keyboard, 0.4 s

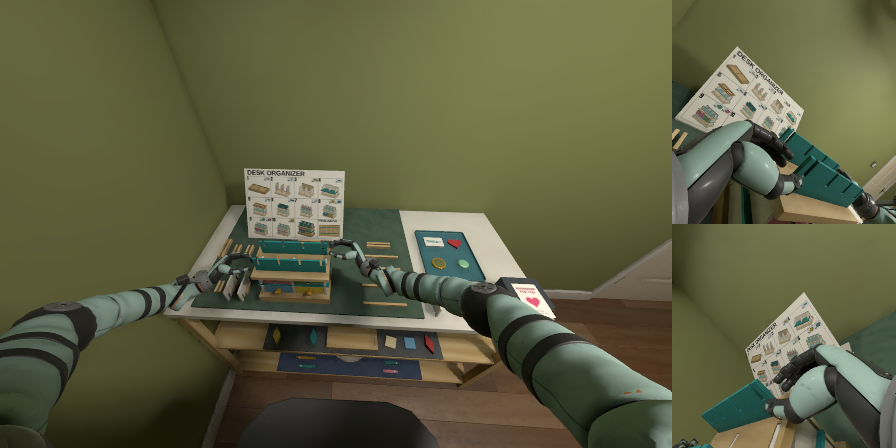R -11 559 478, -100 0 8, 8 -2 100, 20, tips 12 23 104, 18 56 105, 3 55 105. L -268 558 418, 100 -1 -1, -1 3 -100, 19, tips 12 -24 104, 18 -56 105, 3 -55 105. Base. Camera 1544, 0 68 73, 100 0 0

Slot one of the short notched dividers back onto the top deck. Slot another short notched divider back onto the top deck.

R> d9 r2 s3 L> a5 r5 s1
